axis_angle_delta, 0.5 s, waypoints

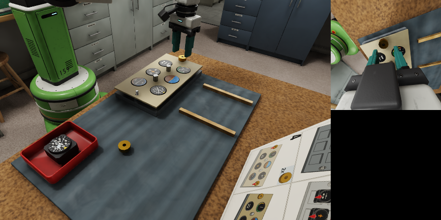R 751 -32 95, 0 -1 -100, 98 -22 0, 44. Camera 1037 -670 421, -35 66 -66, 87 50 4

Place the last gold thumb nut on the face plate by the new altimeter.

position: 2.6 -19.6 0.0; rotation: -0.01 -0.03 1.00 3.7
